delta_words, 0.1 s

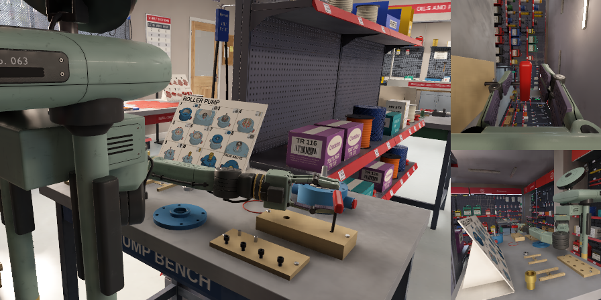R 248 287 755, 95 0 -31, 0 -100 -1, 50. Base. Camera 399, 1 24 97, 100 -3 0

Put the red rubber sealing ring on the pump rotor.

R away 5 tipaway 0
